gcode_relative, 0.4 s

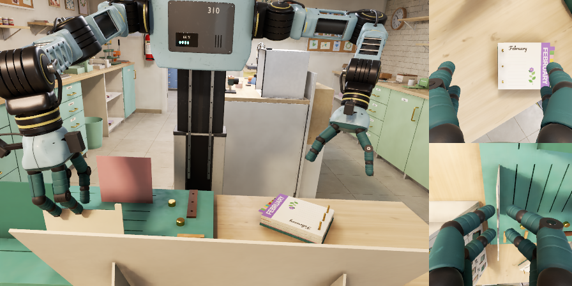R 621 -195 167, -4 17 -98, -100 -1 4, 13, tips 18 -14 131, 19 15 131, -19 14 131, -19 -14 131. L 426 348 180, 36 -23 -91, -54 -84 0, 112, tips 18 66 131, 19 -66 131, -19 -66 131, -19 66 131. Base. Camera 1062 40 441, -94 2 -33, 0 100 4

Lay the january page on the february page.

T1 G91 G1 X0.6 Y-0.6 Z-8.5 A0.0 B0.0 C0.0 S12.6
